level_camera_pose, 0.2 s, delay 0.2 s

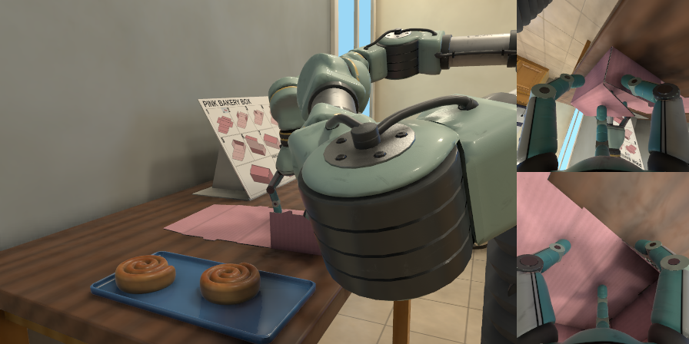R 92 244 855, 13 98 14, 95 -8 -30, 102, tips 0 -60 147, 51 30 147, -50 28 147. L 128 190 647, 15 83 54, -76 45 -47, 61, tips 0 39 146, 33 -19 147, -32 -21 146. Base. Camera 1067, -1 18 98, 100 4 0
R523561464513598514595492470102t500500500i500500500m500500500 L532547412515583554424545453061t500500500i500500500m500500500 B500500500

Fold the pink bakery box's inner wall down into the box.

R523563464513598515595492470108i501500500m490499500 L529551414501596528420518442061m496503501
